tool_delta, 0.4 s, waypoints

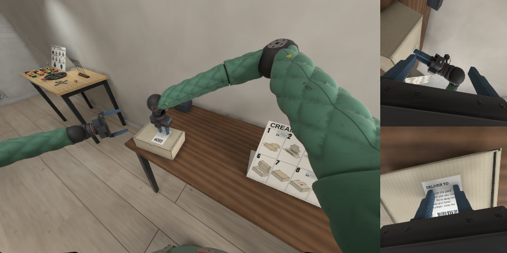R -154 531 549, 3 100 9, 93 0 -36, 40. L -367 438 533, 86 3 52, -9 -97 20, 110. Base. Head 0 41. Camera 626, 0 67 75, 100 0 0

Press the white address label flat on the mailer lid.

R475500501500500500500 L500500500 B500500500
